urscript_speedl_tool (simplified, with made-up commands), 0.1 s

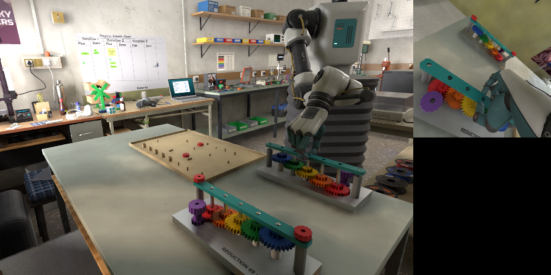R 263 259 613, -1 100 -1, -77 -2 -64, 9, tips 18 30 107, 19 62 108, 6 45 63, -10 42 56, -22 42 51. Base. Camera 1160, -1 30 95, 100 3 0

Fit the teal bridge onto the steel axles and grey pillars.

speedl(in_tool([-0.001, 0.002, 0.013, 0.00, 0.00, 0.00]), a=5)
rq_move(255)
set_thumb([0.000, 0.000, 0.000])
set_index([0.000, 0.000, 0.000])
set_middle([0.000, 0.000, 0.000])
set_ring([0.000, 0.000, 0.000])
set_little([0.000, 0.000, 0.000])
set_base([0.000, 0.000, 0.00])
